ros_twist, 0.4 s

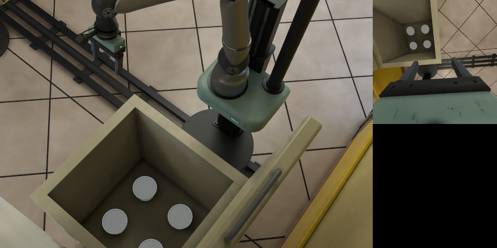R 420 -245 1216, 19 2 -98, -2 -100 -3, 86. Camera 876 381 2284, -37 -25 -89, -62 78 4

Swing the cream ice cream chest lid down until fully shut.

twist: {linear: {x: 0.030, y: 0.210, z: 0.115}, angular: {x: 0.08, y: -0.37, z: -0.03}}
gripper: {position: 0.073}
